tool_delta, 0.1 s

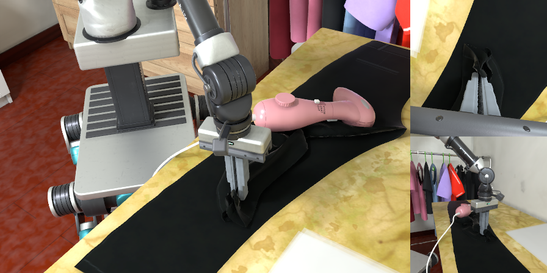R -1 726 697, 1 100 1, -91 1 42, 4. Camera 762, -6 63 77, 100 10 0

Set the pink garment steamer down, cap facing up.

R501500501500500500540
